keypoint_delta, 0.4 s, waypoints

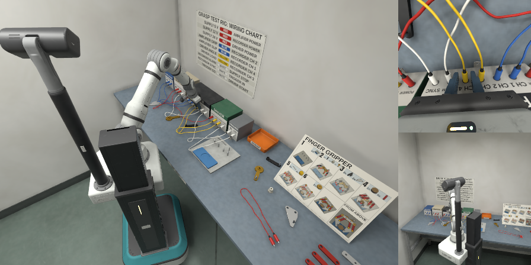R -2 955 1307, 28 94 19, -59 1 81, 28. Base. Camera 1015, 0 68 73, 100 -1 0

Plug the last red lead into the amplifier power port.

R498440431498500491507499497 B500500500
